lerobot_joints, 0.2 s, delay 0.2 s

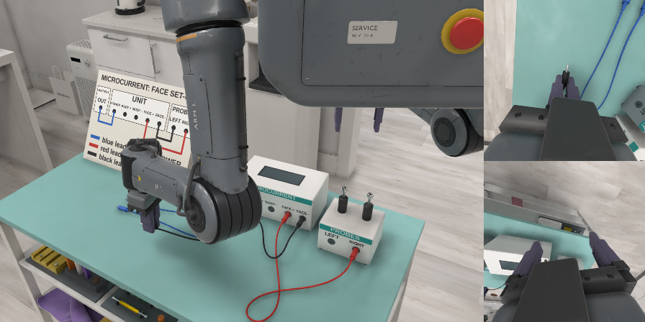R joints 17 -6 -23 81 8 -99 16, 501 -64 974, 0 0 -100, 0 -100 0, 94. L joints -23 -8 43 104 -30 -75 59, 203 451 855, 3 9 -100, 95 -32 0, 11. Torso joints 627. Base. Camera -560 128 1549, 83 10 -55, 10 -99 -4
{"right_j1.pos": 17.0, "right_j2.pos": -6.0, "right_j3.pos": -22.8, "right_j4.pos": 80.9, "right_j5.pos": 8.1, "right_j6.pos": -99.0, "right_j7.pos": 15.5, "right_grip.pos": 100, "left_j1.pos": -23.4, "left_j2.pos": -8.1, "left_j3.pos": 42.7, "left_j4.pos": 104.2, "left_j5.pos": -30.0, "left_j6.pos": -74.8, "left_j7.pos": 58.9, "left_grip.pos": 12, "t1.pos": 627.4, "forward.pos": 0.0, "left.pos": 0.0, "turn_left.pos": 0.0}

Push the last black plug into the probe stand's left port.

{"right_j1.pos": 17.0, "right_j2.pos": -6.0, "right_j3.pos": -22.8, "right_j4.pos": 81.0, "right_j5.pos": 8.1, "right_j6.pos": -99.0, "right_j7.pos": 15.5, "right_grip.pos": 100, "left_j1.pos": -32.1, "left_j2.pos": -9.4, "left_j3.pos": 34.6, "left_j4.pos": 112.7, "left_j5.pos": -33.6, "left_j6.pos": -73.5, "left_j7.pos": 53.8, "left_grip.pos": 0, "t1.pos": 627.4, "forward.pos": 0.1, "left.pos": -0.1, "turn_left.pos": 0.0}
